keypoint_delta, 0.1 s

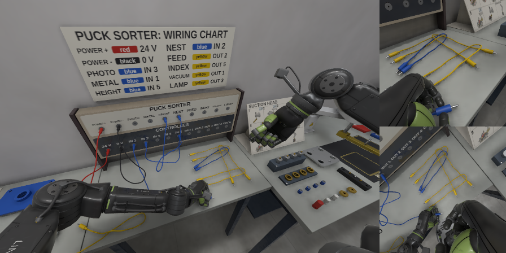R 186 279 313, -82 49 -29, 31 82 48, 14, tips 17 27 106, 17 67 108, 7 43 74, -10 40 66, -21 40 59. L 83 612 296, 52 85 -8, -15 0 -99, 2, tips 17 -33 106, 18 -58 108, 6 -43 74, -10 -40 66, -22 -39 59. Base. Head -17 36. Camera 609, 0 59 81, 100 0 0

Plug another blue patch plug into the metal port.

R500500500499496497501504502t500499500i500500500m500500499r500500500l500500500 L499488499502500505500500496t501495497i501506496m500500499r500500499l501500499 B500500500
